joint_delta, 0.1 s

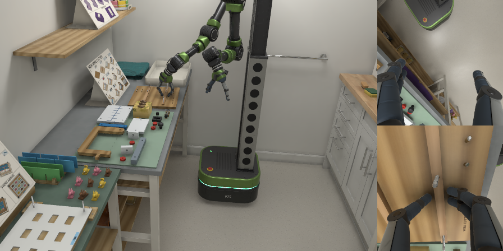R joints -53 32 41 -41 -51 -109, 484 220 37, 2 1 -100, -100 -4 -2, 29, tips 0 -25 145, 12 21 146, -12 21 146. L joints 65 -18 125 -38 -98 -113, 137 488 167, 0 -6 -100, -78 62 -4, 126, tips 0 75 145, 12 -74 147, -12 -74 147. Torso joints 816. Base. Camera 165 2420 949, 6 -89 -46, -100 -9 3

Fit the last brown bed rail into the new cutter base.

R500500498500501501499t500504499i500500500m500500500 B500500500
